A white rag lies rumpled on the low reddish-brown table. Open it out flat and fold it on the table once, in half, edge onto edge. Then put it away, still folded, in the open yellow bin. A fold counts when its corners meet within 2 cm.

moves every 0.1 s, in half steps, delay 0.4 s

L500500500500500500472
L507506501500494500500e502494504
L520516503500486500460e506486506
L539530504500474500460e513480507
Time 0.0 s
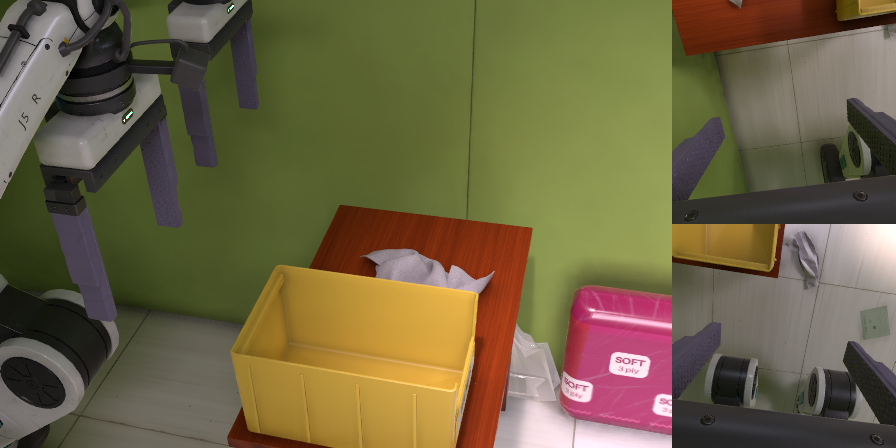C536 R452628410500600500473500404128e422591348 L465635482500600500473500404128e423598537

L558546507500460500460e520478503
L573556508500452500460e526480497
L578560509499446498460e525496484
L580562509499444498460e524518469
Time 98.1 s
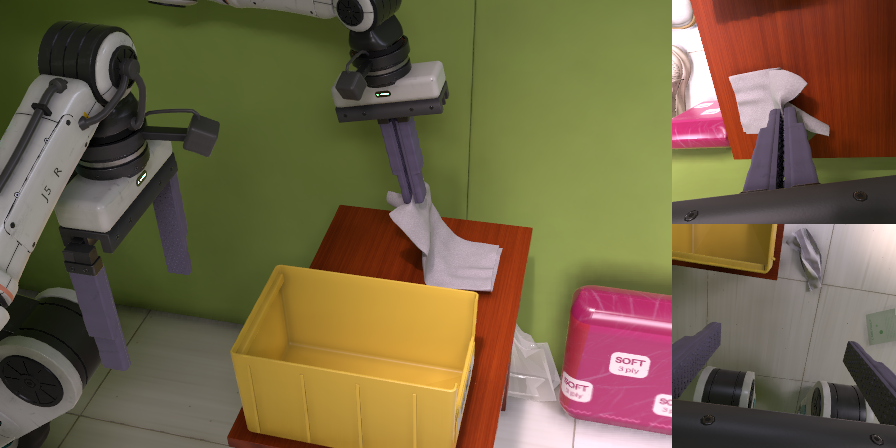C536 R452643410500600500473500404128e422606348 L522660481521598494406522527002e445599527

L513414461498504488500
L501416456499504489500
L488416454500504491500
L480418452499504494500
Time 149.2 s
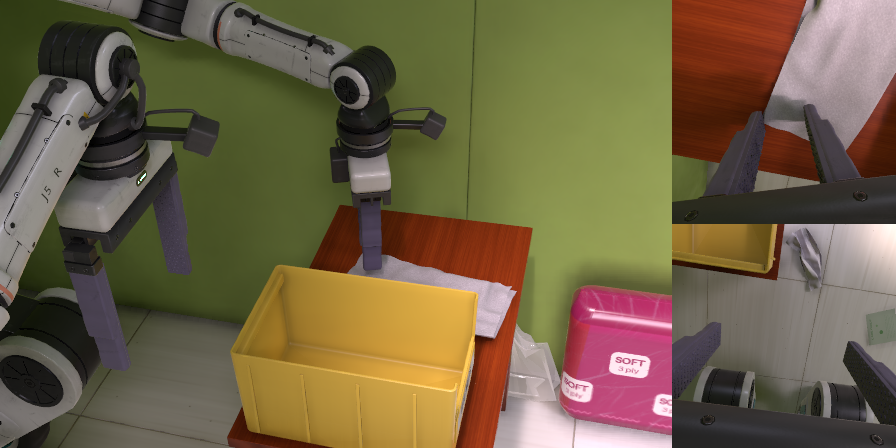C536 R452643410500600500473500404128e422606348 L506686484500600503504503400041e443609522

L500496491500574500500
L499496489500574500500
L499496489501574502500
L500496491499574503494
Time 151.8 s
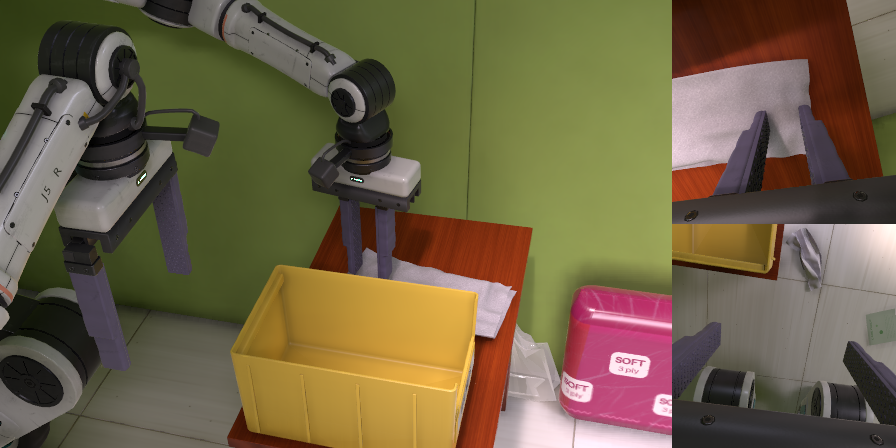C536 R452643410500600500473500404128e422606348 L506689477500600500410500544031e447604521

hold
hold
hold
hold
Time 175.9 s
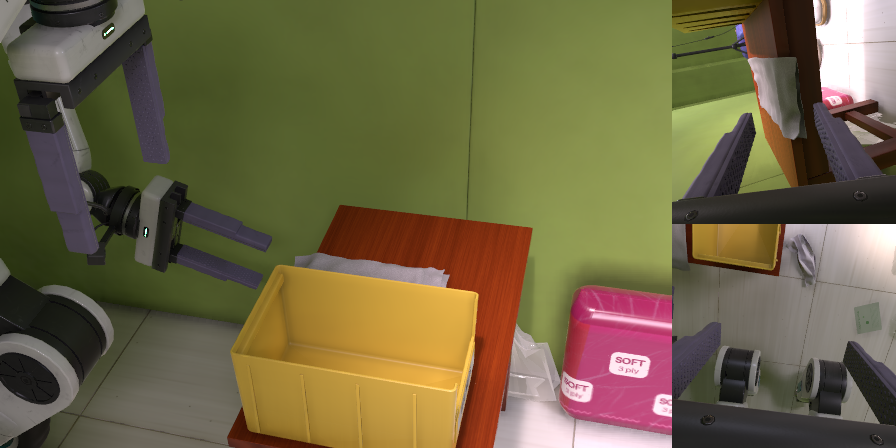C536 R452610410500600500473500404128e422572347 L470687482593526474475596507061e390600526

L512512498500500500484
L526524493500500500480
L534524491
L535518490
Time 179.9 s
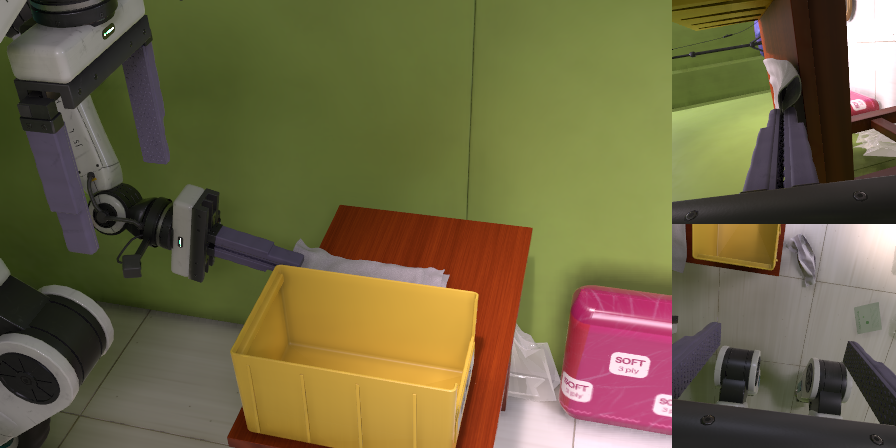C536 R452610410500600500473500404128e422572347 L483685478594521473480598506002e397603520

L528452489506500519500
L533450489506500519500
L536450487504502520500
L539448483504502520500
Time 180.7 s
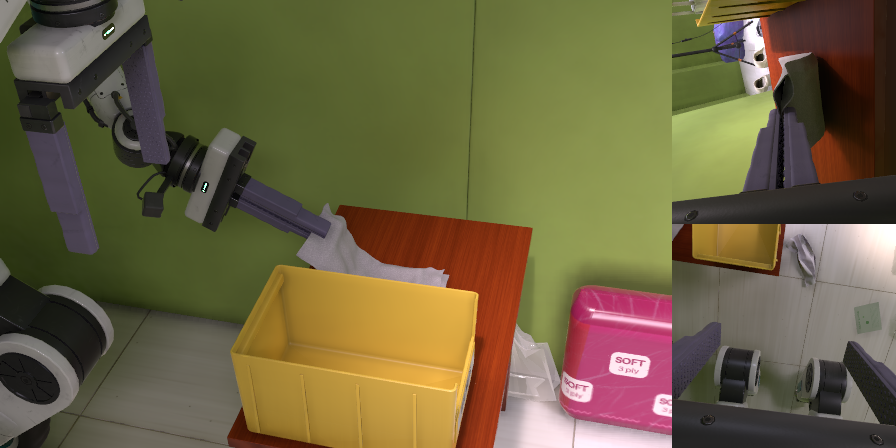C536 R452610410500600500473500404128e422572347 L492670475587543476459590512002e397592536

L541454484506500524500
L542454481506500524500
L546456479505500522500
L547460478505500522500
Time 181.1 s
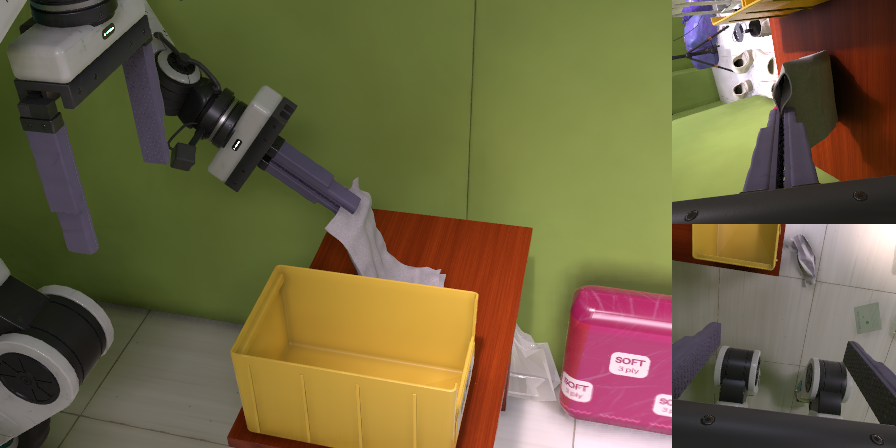C536 R452610410500600500473500404128e422572347 L503657471577559478443581517002e412582540

L548460476504500520500
L552464474505500518500
L555468475504500516500
L557472471503500514500
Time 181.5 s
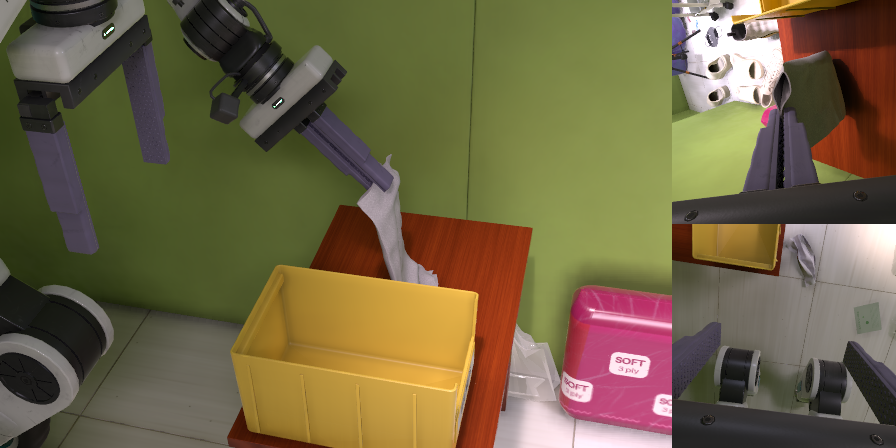C536 R452610410500600500473500404128e422572347 L511648467568571481432570520002e426575538

L559474470504498511500
L557476471503498510500
L554478473502500508500
L542484481503500505500
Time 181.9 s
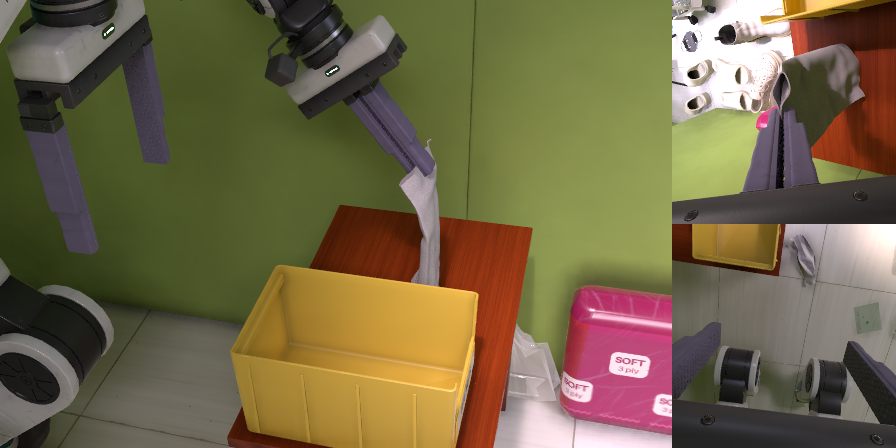C536 R452610410500600500473500404128e422572347 L524639461555582484421557523002e439573529

L526490488
L511494496500500500500
L504498498
hold
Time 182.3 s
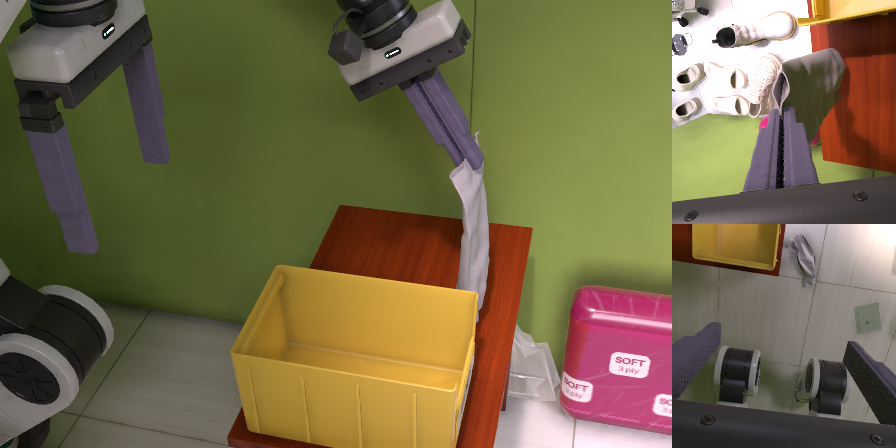C536 R452610410500600500473500404128e422572347 L537633455548587486417550524002e449572515

hold
hold
hold
hold
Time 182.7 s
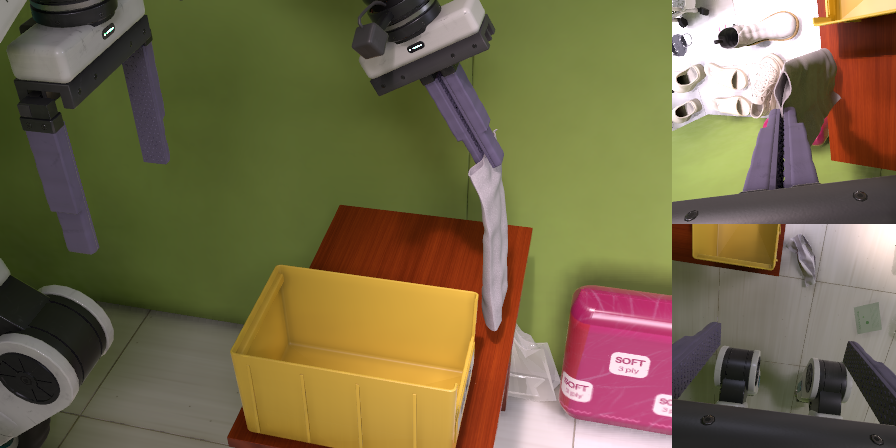C536 R452610410500600500473500404128e422572347 L540632453547587487416549524002e452571511

hold
L500500500501500502500
hold
hold
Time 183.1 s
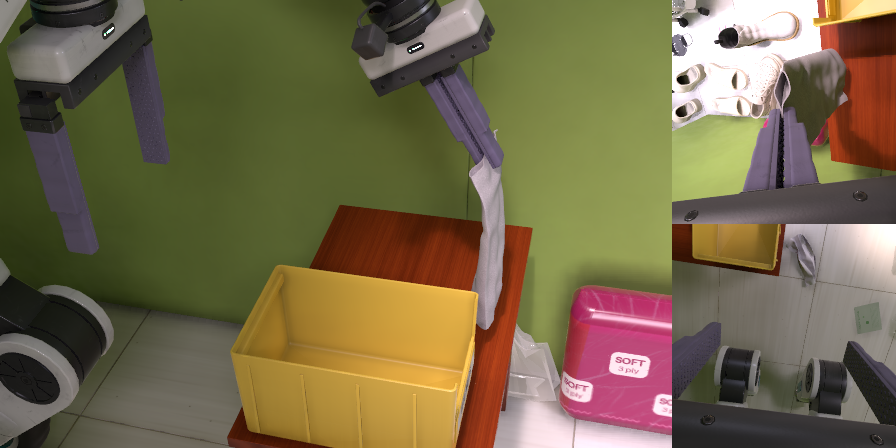C536 R452610410500600500473500404128e422572347 L540632453547587487416549524002e452571511

L500500500
hold
hold
hold
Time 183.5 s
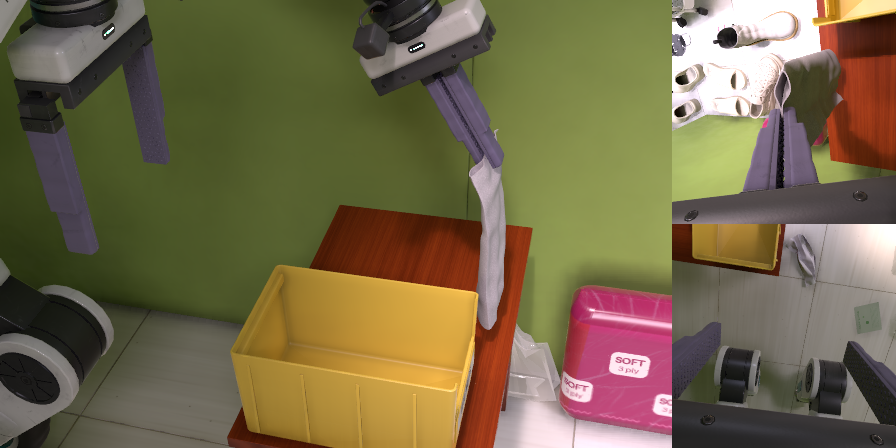C536 R452610410500600500473500404128e422572347 L540632453546588487416548524002e452571511

hold
hold
hold
hold
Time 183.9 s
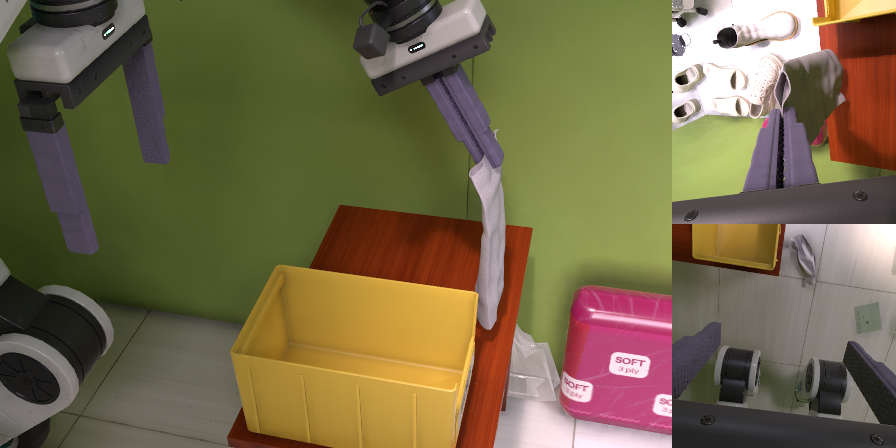C536 R452610410500600500473500404128e422572347 L540632453546588487416548525002e452571511

hold
hold
L502500499
L505502488
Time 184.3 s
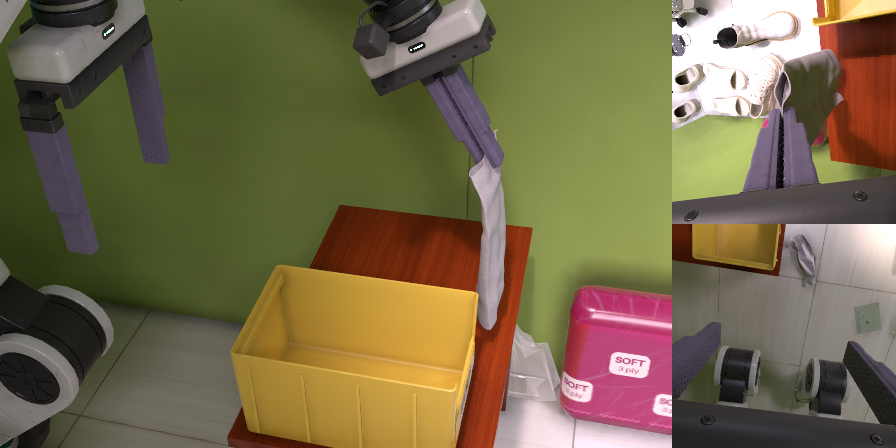C536 R452610410500600500473500404128e422572347 L540632453546588487416548525002e452571511

L509506475
L513510454
L514512435
L507514421
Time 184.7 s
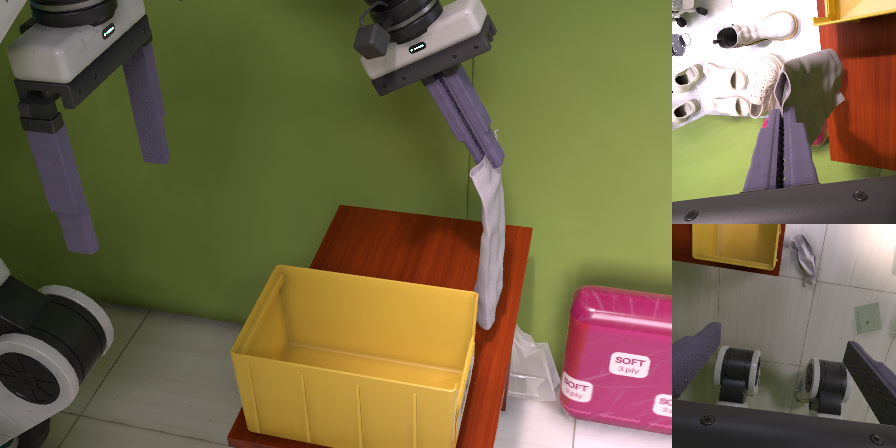C536 R452610410500600500473500404128e422572347 L541632453546588487416548524002e452571511

L495516416
L485514415
L476514415
L472514424
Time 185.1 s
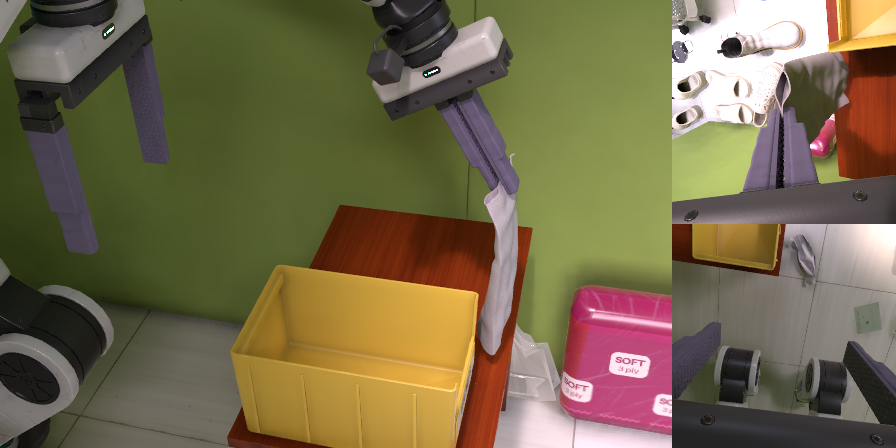C536 R452610410500600500473500404128e422572347 L543634441546588487416548525002e455572501

L468514438
L460514460
L453512480
L448512501499500503500
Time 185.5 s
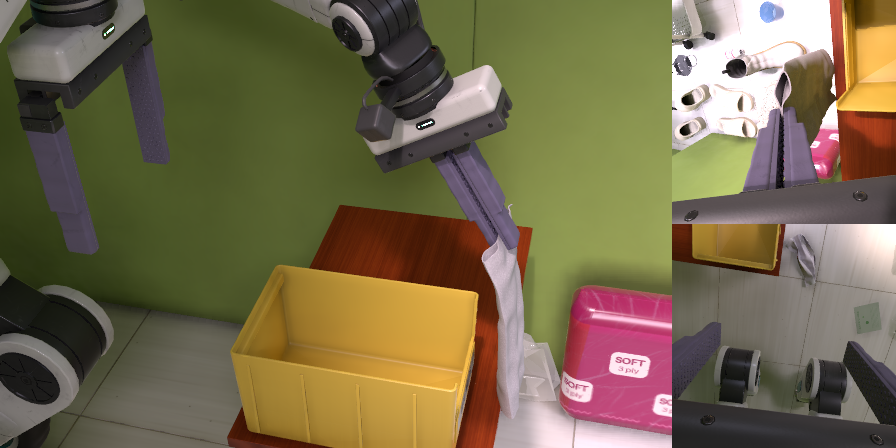C536 R452610410500600500473500404128e422572347 L539638422546588487416548525002e457574487

L443518513500500504500e489514538
L441524517500500504500
L441532517502500504500
L443540517503500505500
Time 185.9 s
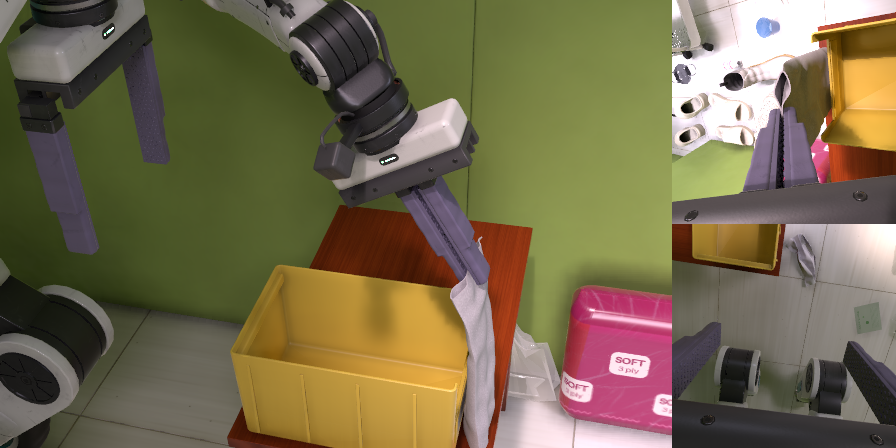C536 R452610410500600500473500404128e422572347 L530640415547587487416548524002e455577484

L445544516501500506500
L449548515501500506500
L450550514502500508500
L452552513503500510500
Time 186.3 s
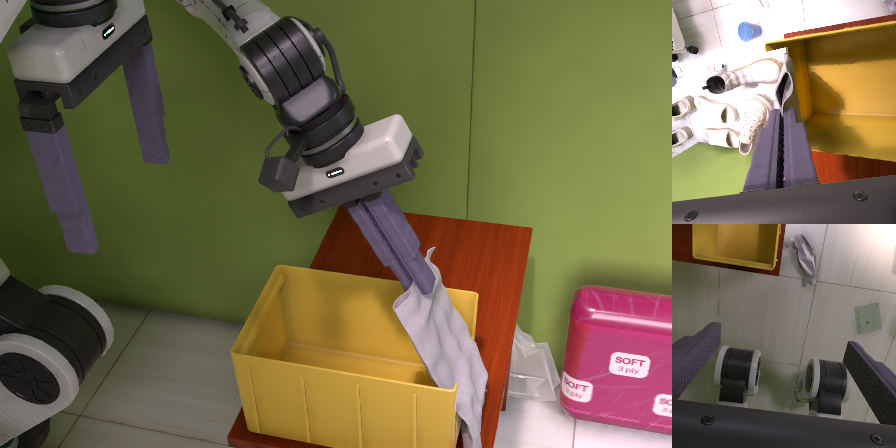C536 R452610410500600500473500404128e422572347 L519645418545588487415547524002e452581492

L457554512504500511500
L461556512503500514500
L462556510504500516500
L463552511506500519500
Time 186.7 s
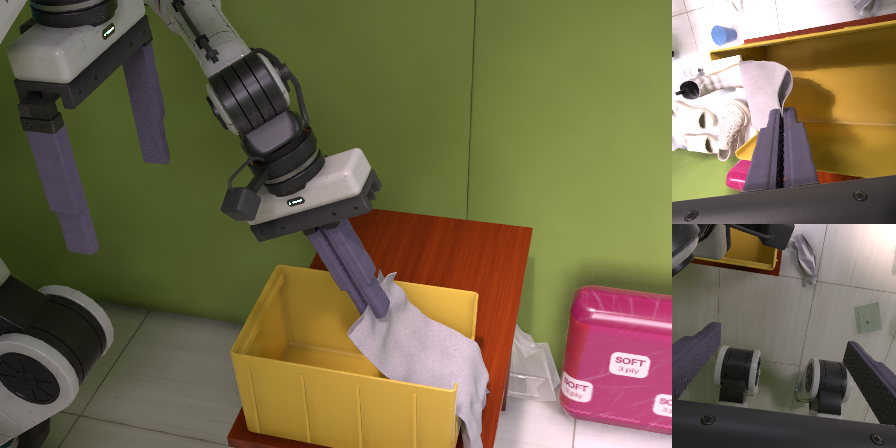C536 R452610410500600500473500404128e422572347 L506657422540591489412541525002e447586496

L463548511507500521500
L465544510505500522500
L466542509505500522500
L471536509506500519500
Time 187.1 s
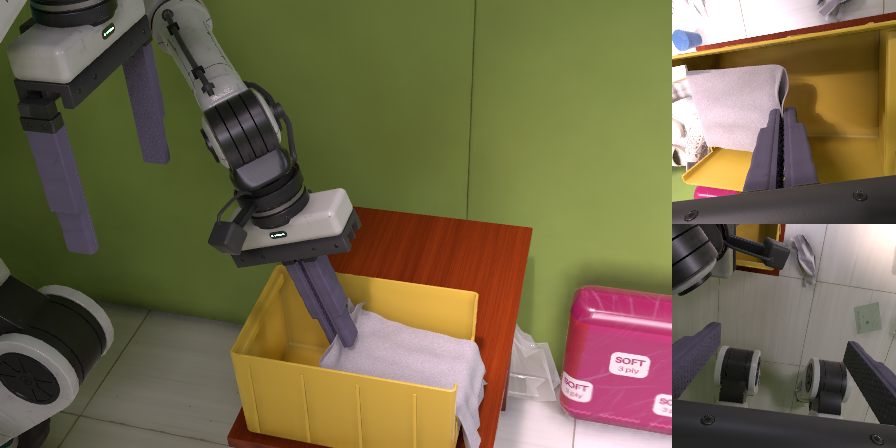C536 R452610410500600500473500404128e422572347 L497669424530595492409531526002e444589496

L472528506506500519500
L474524510506500519500
L477518508504500516500
L484512504504500511500
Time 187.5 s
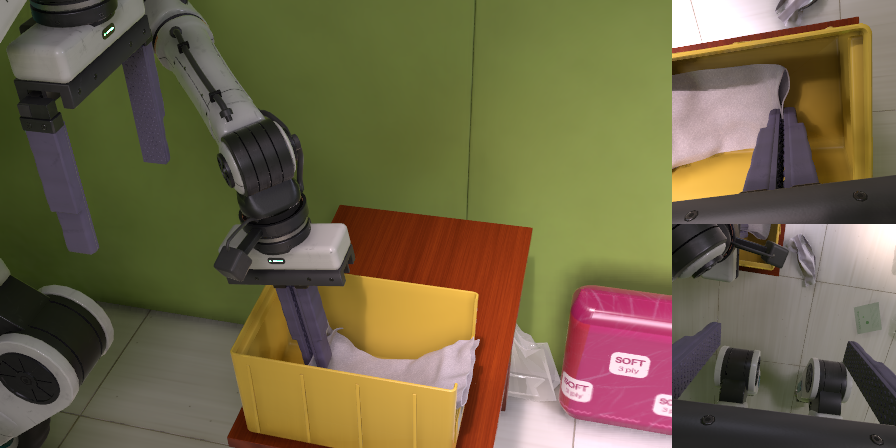C536 R452610410500600500473500404128e422572347 L489679427514599496405514527002e443591492

L488508502502500508500
hold
hold
hold
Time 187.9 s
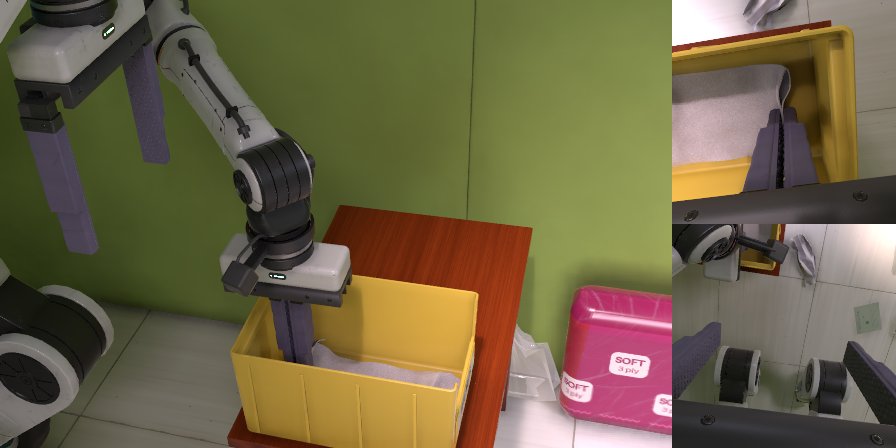C536 R452610410500600500473500404128e422572347 L484684428501600500404501527002e443592487

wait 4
L498502501501500502500
L496504502502500504500
L497504499502500504500
L497502499500500504514
L498502501500500504508
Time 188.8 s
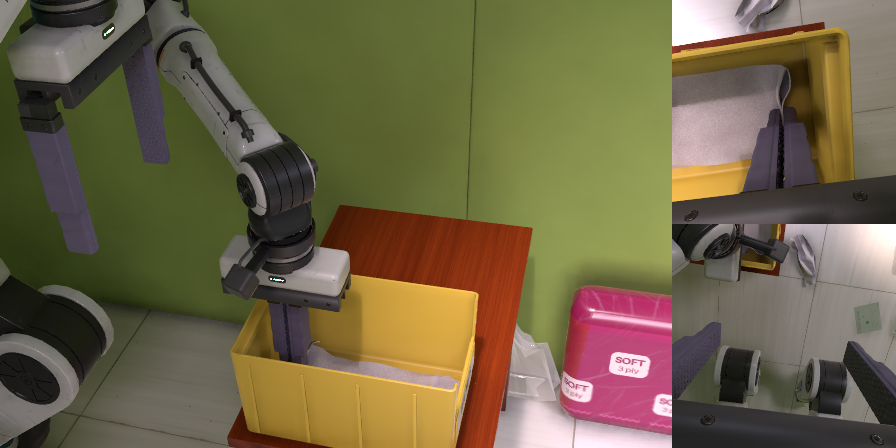C536 R452610410500600500473500404128e422572347 L483685428498600501404498528002e443592486

hold
hold
hold
hold
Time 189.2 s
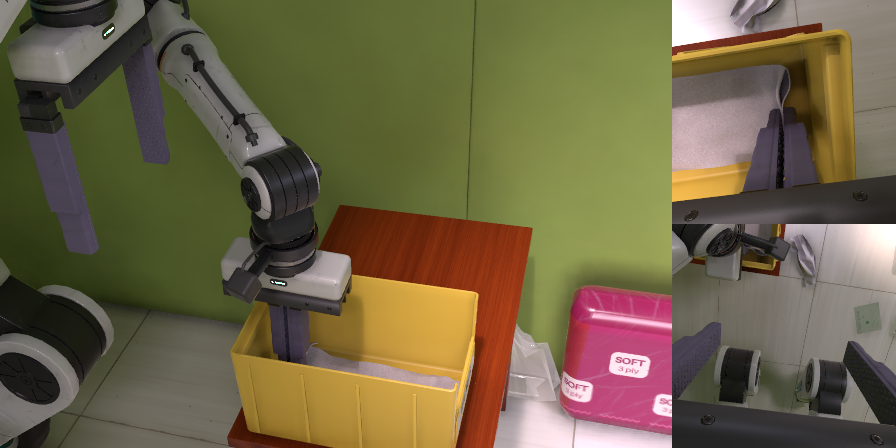C536 R452610410500600500473500404128e422572347 L482686429495600501404495527002e443592484

L500500500500500500503
hold
L500498500
L500488500
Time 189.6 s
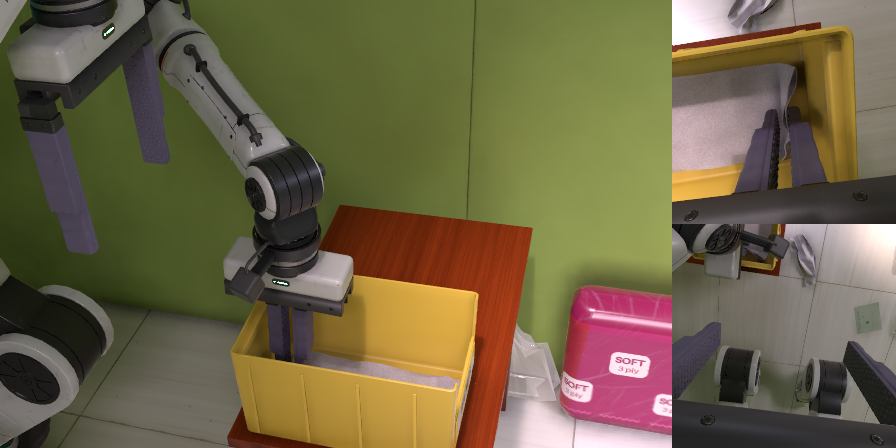C536 R452610410500600500473500404128e422572347 L482686429494600502404494527010e443591484

L500478500501500502500
L500470500502500504500
L502464499502500504500
L510458501
L514454504
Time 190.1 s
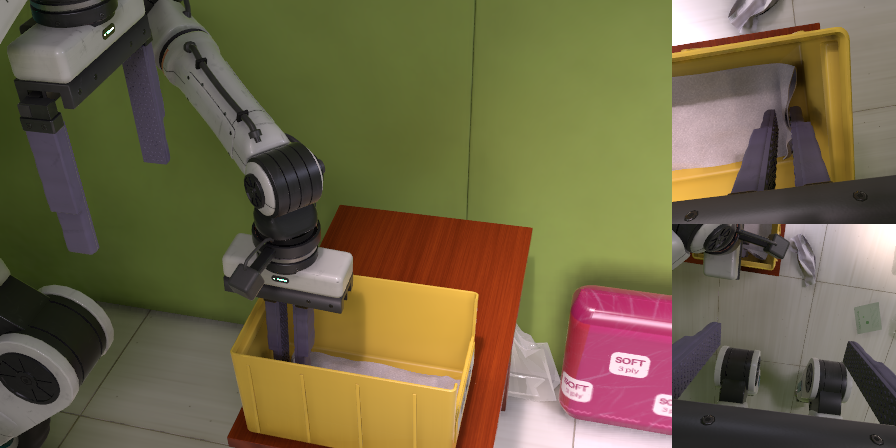C536 R452610410500600500473500404128e422572347 L482685429494600502404494527013e444591484

L514458504500500500500
L512468500499500498500
L507482501
hold
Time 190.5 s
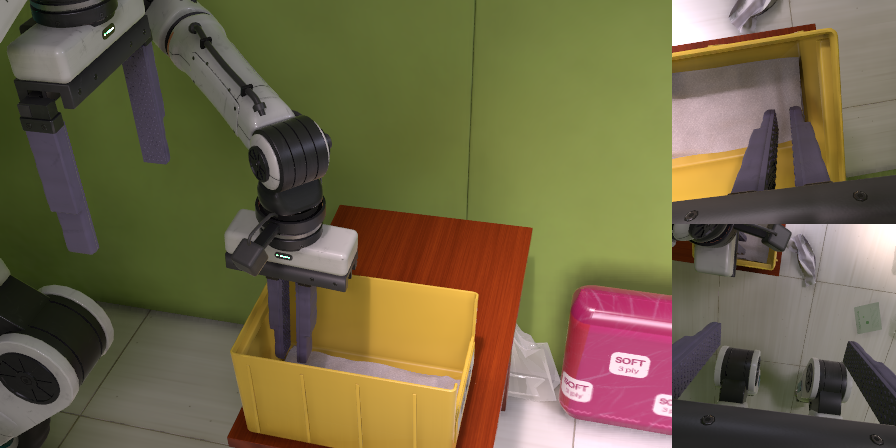C536 R452610410500600500473500404128e422572347 L484676429493600503404492527013e446589486

hold
hold
L500506500498520501500e505492502
L499510503498544501500
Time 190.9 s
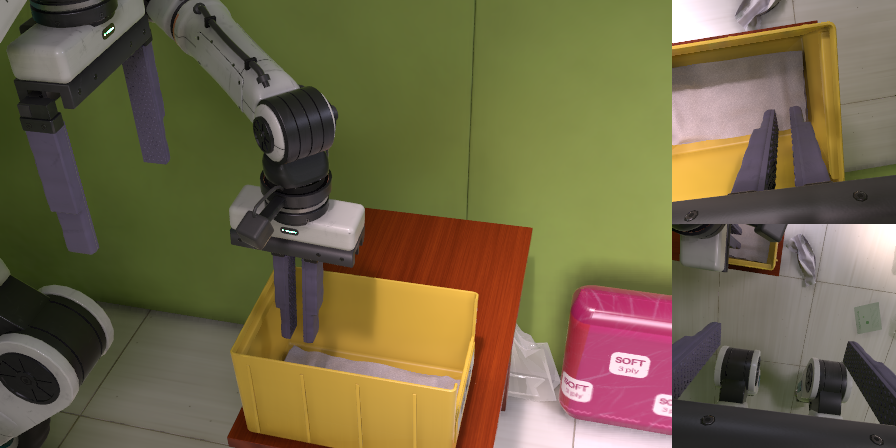C536 R452610410500600500473500404128e422572347 L486670429494600502404493527013e447587488

L500514504496558500500
L500516504496566500500
L500518504496568500500
L500516504496568500500
L499518507496570500500
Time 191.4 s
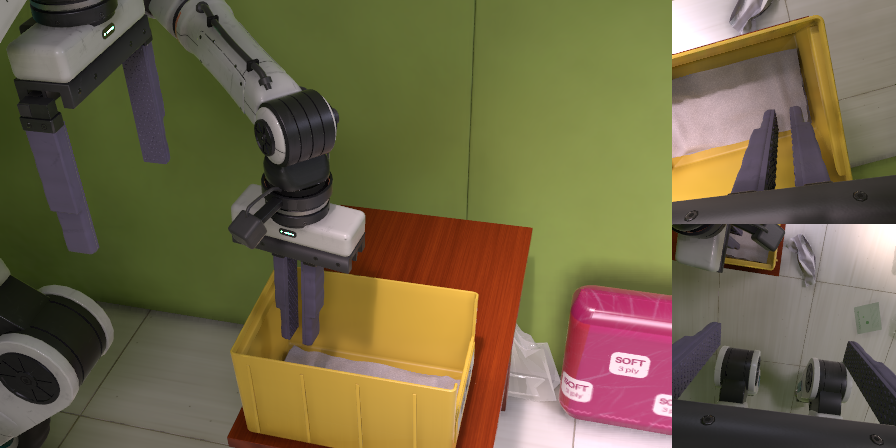C536 R452610410500600500473500404128e422572347 L485671430494600503410493543013e448586488

L498518505496570500500
L495522507498570501500
L490526510500570500500
L487526509499568498500
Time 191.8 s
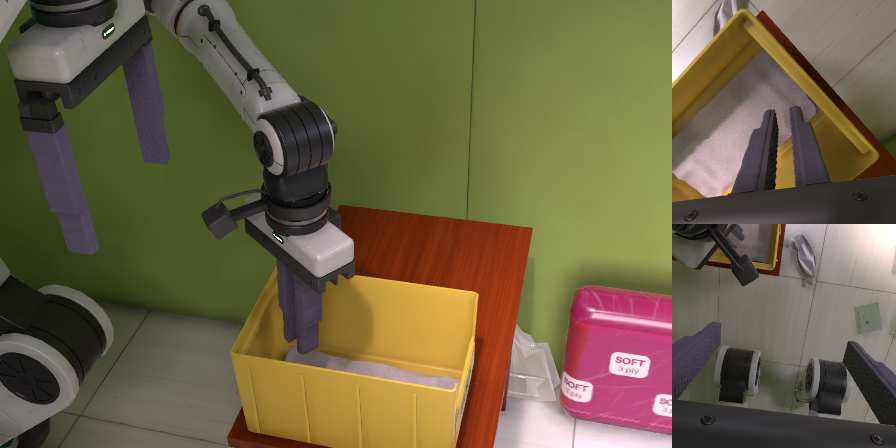C536 R452610410500600500473500404128e422572347 L485675431494600502442495582013e449585489

L489528508499564498500
L492530507502544499500
L495532503502522499500
L498530501500508500500
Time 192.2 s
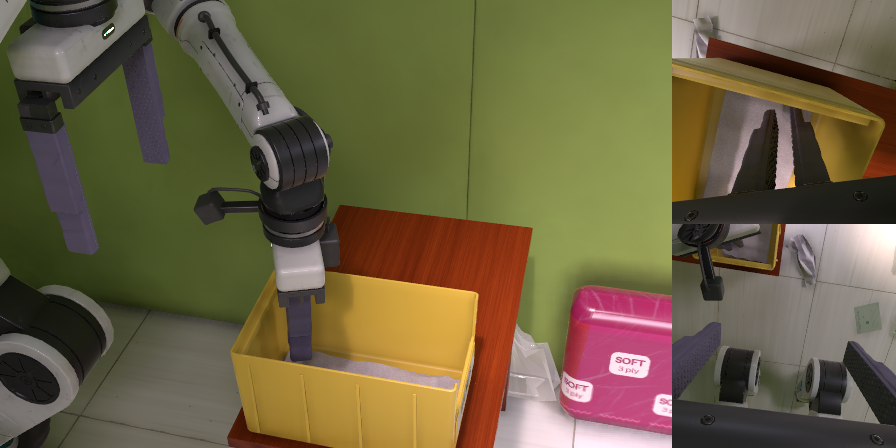C536 R452610410500600500473500404128e422572347 L485679432495600503486496599013e449585489

L498524501
L500512500
L500504500
hold
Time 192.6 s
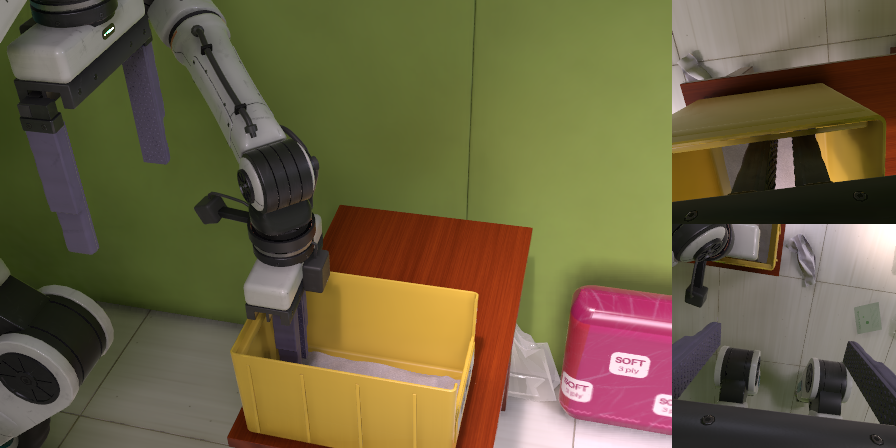C536 R452610410500600500473500404128e422572347 L482685434498600505526496597013e448586488

hold
hold
hold
L502502504500500500509
L502502508500500500518
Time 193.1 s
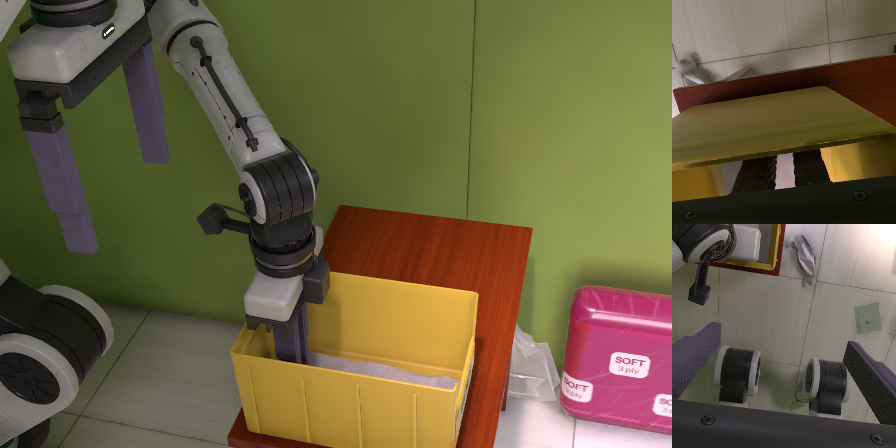C536 R452610410500600500473500404128e422572347 L482689434498600505527496596013e447587486

L504502511
L502500512
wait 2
L500502500
hold
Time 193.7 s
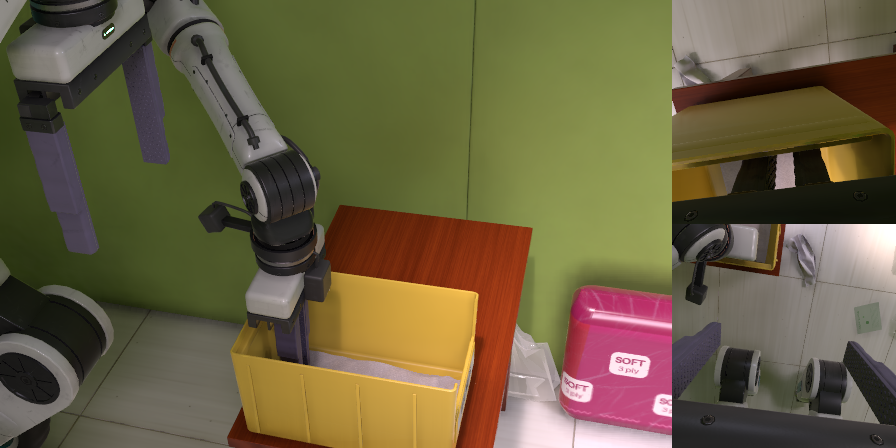C536 R452610410500600500473500404128e422572347 L483689435498600505528496596014e447587487

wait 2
L500488500
L501474497
L504462495
L503456494
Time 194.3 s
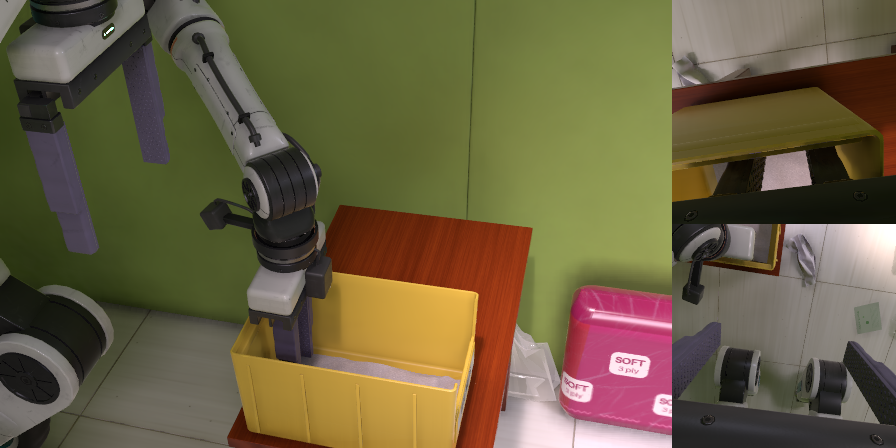C536 R452610410500600500473500404128e422572347 L483689436498600505527496596031e447587488

L507452487
L509450484e520476498
L510454485
L508464486
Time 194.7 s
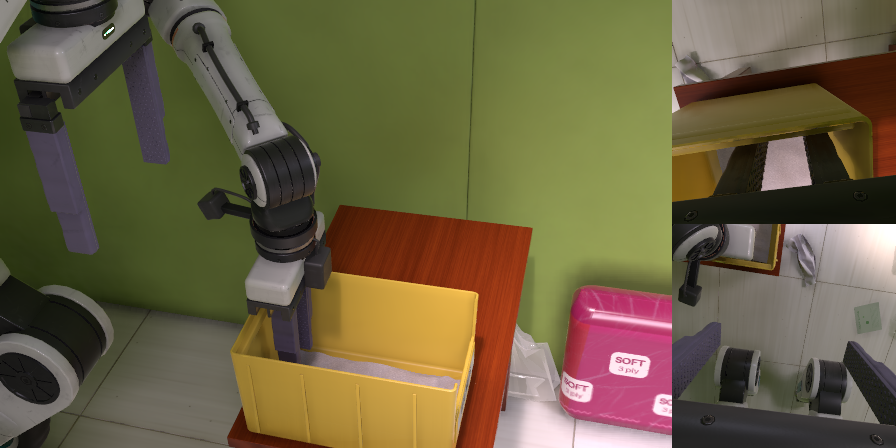C536 R452610410500600500473500404128e422572347 L483684435498600505528496596031e448585490

L504480491
hold
hold
hold
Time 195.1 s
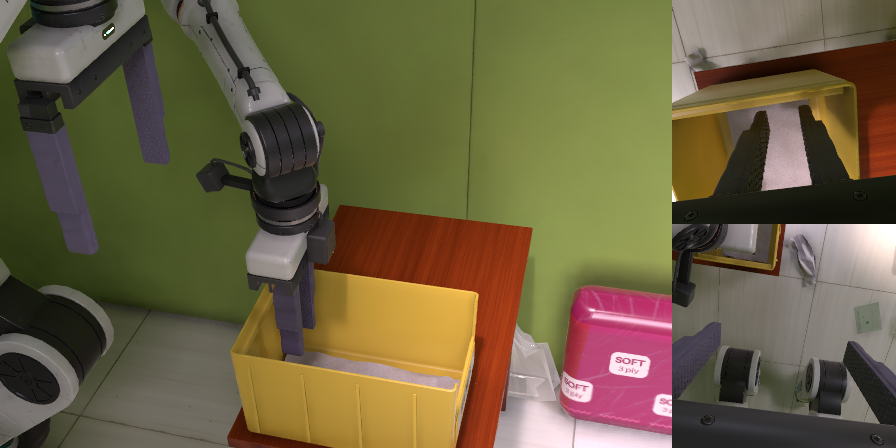C536 R452610410500600500473500404128e422572347 L485674432498600505527496596031e452581491

L503486501500498500504
L506468499497494499508
L510444497496488497500
L512426498496484497514
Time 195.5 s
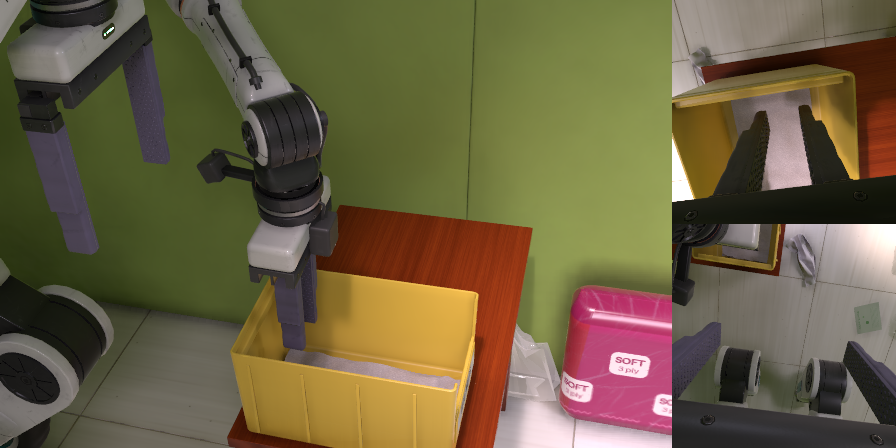C536 R452610410500600500473500404128e422572347 L485671431498600505527496596031e452580490

L517422506496476497500
L519430517496466497515
L522448536497450499500
L524464553498438501514
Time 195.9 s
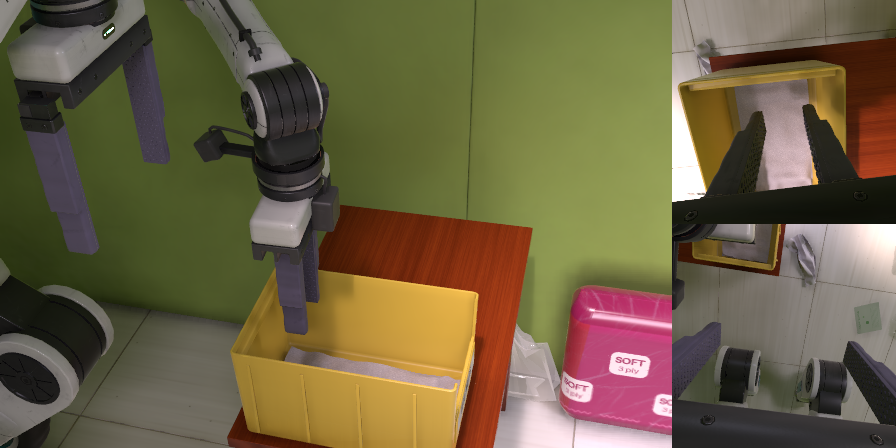C536 R452610410500600500473500404128e422572347 L487664431499600503523497597039e453578493

L526472563500430500500
L527476565500428500507
L527480565501430502500
L524482560501434502500
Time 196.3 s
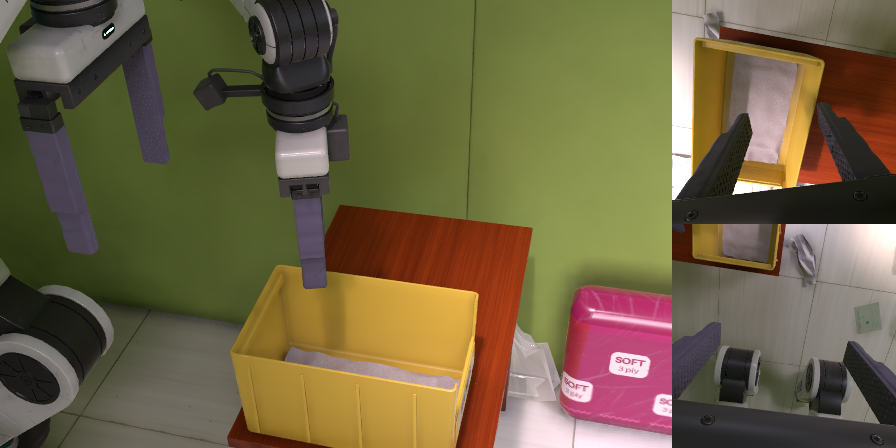C536 R452610410500600500473500404128e422572347 L492648437500600500489500599079e455573501

L520486544500450500500
L514490529502468499500
L506496515
L501498506500496500500
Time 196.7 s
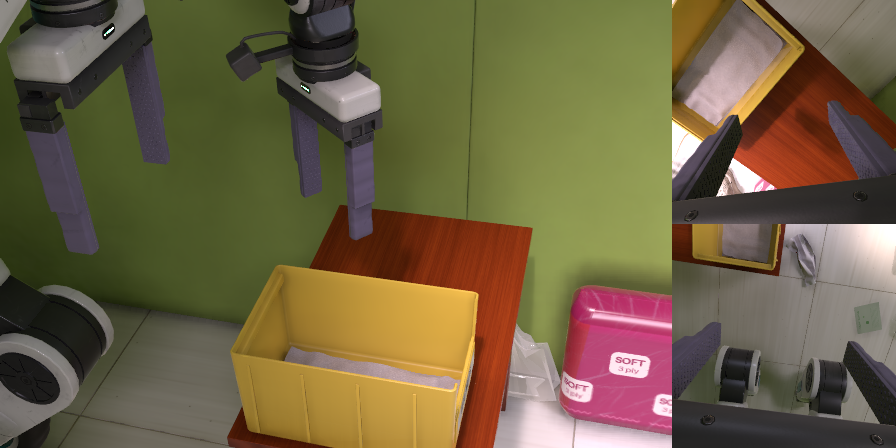C536 R452610410500600500473500404128e422572347 L497643451500600500440500580090e452571510

hold
hold
hold
hold
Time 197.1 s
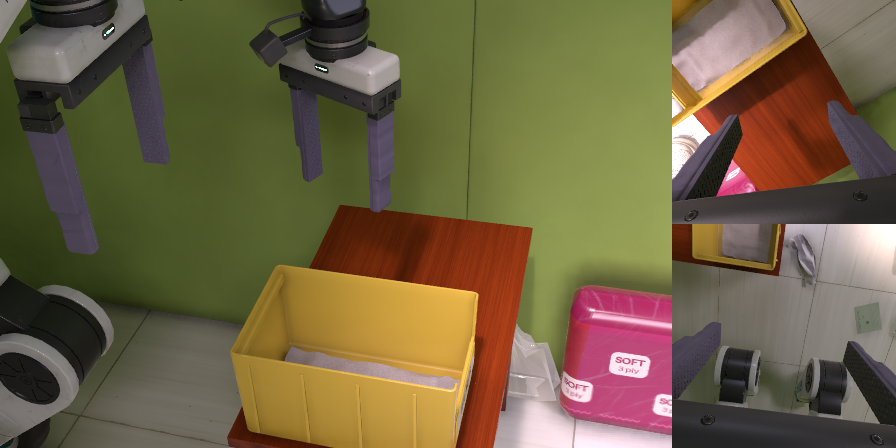C536 R452610410500600500473500404128e422572347 L500641456500600500425500566090e451570514

hold
hold
hold
hold
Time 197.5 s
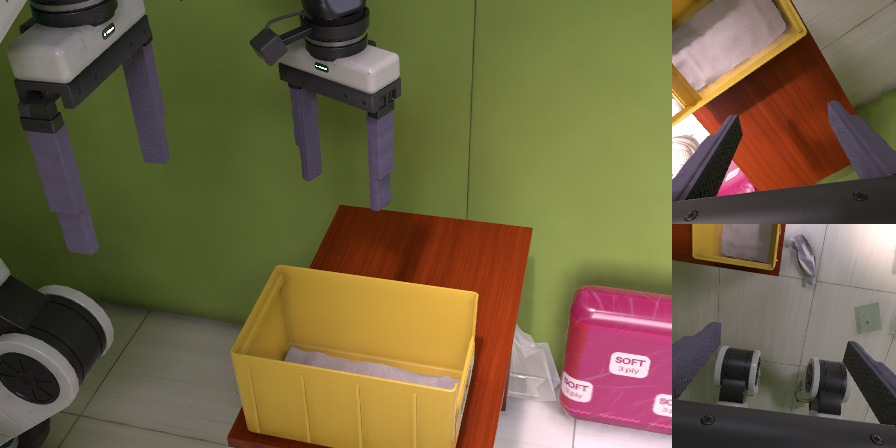C536 R452610410500600500473500404128e422572347 L500641456500600500424500565090e451570514

hold
hold
hold
hold
